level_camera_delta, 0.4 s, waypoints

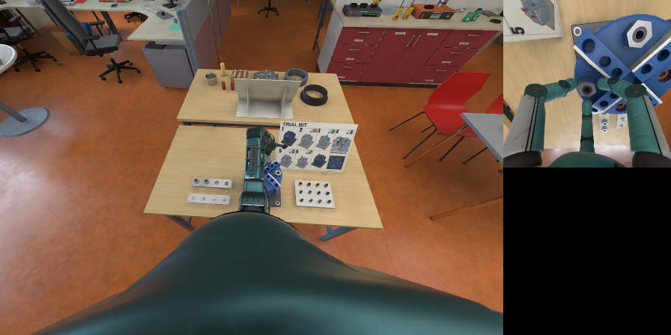R 63 712 495, 0 100 0, -63 0 -77, 38, tips 0 -27 152, 24 14 153, -24 14 153. Camera 917, 0 85 53, 100 0 0

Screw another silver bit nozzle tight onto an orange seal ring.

R501503501500466500500t500500500i500500500m500500500
